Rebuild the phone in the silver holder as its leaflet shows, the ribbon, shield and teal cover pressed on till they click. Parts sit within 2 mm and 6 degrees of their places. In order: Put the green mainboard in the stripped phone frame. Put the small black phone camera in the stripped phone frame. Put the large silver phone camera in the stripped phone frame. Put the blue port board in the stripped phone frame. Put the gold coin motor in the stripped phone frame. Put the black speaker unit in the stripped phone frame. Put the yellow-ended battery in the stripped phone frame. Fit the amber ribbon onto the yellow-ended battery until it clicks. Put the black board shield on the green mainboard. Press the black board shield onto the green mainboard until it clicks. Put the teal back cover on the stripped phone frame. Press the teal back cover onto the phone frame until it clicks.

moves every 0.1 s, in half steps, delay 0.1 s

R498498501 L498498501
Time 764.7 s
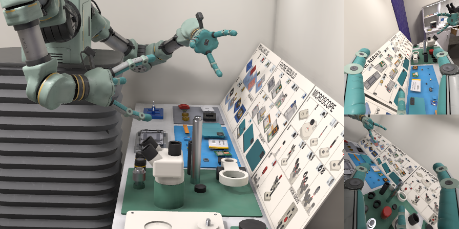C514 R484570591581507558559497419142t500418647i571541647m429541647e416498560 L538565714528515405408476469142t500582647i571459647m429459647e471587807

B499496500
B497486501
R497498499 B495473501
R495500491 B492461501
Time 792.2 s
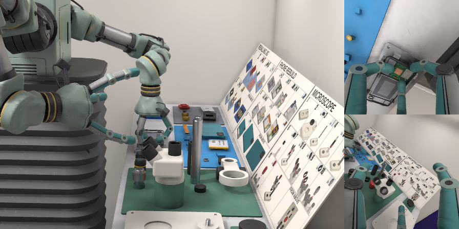C514 R477570544580507559560497420142t500418647i571541647m429541647e410498512 L488630672500600500452500412037t500527634i522487633m477487633e487570742

L497470504t500496498
L497470504t500496498
L497476504
hold
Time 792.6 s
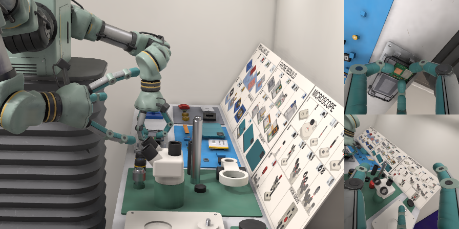C514 R477570544580507559560497420142t500418647i571541647m429541647e410498512 L488626672501600500452500412036t500526633i522487633m477487633e487569742

hold
L499496503
hold
hold
hold
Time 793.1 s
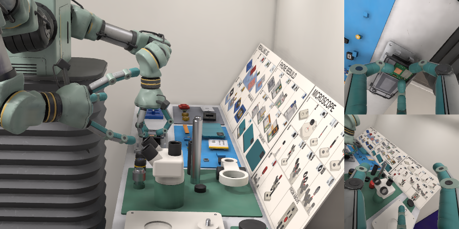C514 R477570544580507559560497420142t500418647i571541647m429541647e410498512 L488625672501600500452500412036t500526633i522487633m477487633e487568742

L497502504
L497508504
L497514504
L497516504
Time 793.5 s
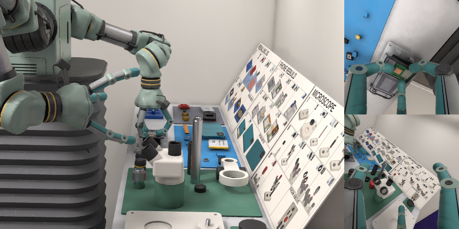C514 R477570544580507559560497420142t500418647i571541647m429541647e410498512 L488626672501600500452500412036t500526633i522487633m477487633e487569742

L497516504
L497514504
L497514504
L498512505
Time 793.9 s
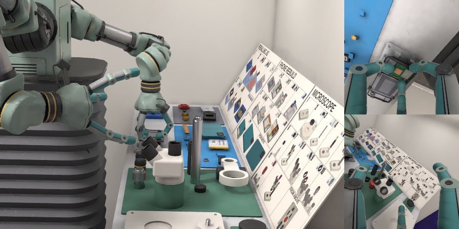C514 R477570544580507559560497420142t500418647i571541647m429541647e410498512 L488628671501600500452500412036t500526633i522487633m477487633e487570742

L498510505t500497498
L498508505
L496506505
L496506505
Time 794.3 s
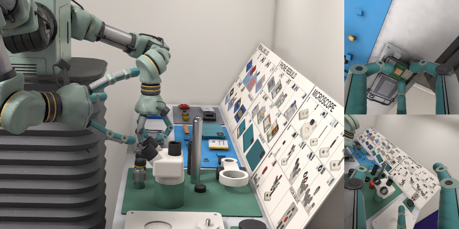C514 R477570544580507559560497420142t500418647i571541647m429541647e410498512 L488630671501600500452500412037t500527633i522487633m477487633e486571742

Lt500496498
hold
hold
L498498505t500500498i504498500m496498500
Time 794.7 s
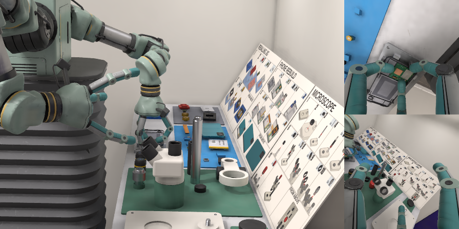C514 R477570544580507559560497420142t500418647i571541647m429541647e410498512 L488631671501600500452500412037t500527633i522487633m477487633e486572742

Lt500501498
Lt500502499
Lt500503501i502499500
hold
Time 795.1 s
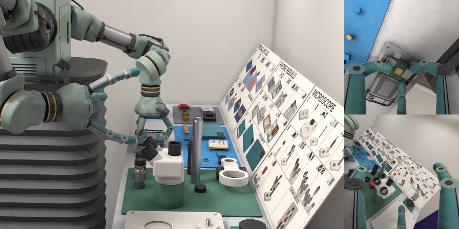C514 R477570544580507559560497420142t500418647i571541647m429541647e410498512 L488631672501600500452500412043t500528631i526485633m474485633e486572742

Lt500502501
hold
L498498501496500502500
L499498503491500505500
L497498504486500508500
